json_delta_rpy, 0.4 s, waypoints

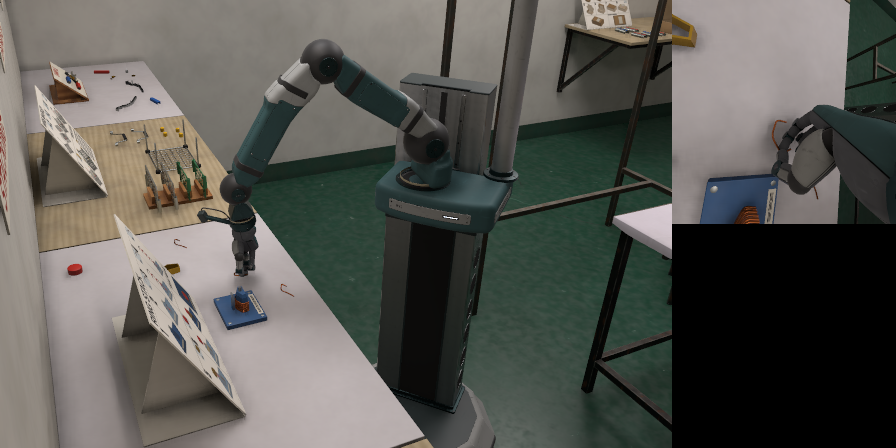R 392 -341 25, 51 24 -83, -82 -15 -55, 0, tips 18 39 106, 20 53 107, 7 45 63. Base. Camera 1541 435 916, -80 -37 -47, -42 91 2

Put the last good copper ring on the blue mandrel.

{"arm": {"position": {"x": 2.4, "y": 1.7, "z": -16.0}, "rotation": {"roll": -0.5, "pitch": 1.7, "yaw": -9.4}, "thumb": {"thumb_x": 1.0, "thumb_y": 7.0, "thumb_z": -4.0}, "index": {"index_x": 0.0, "index_y": -6.0, "index_z": -4.0}, "middle": {"middle_x": 0.0, "middle_y": 0.1, "middle_z": 0.0}}}
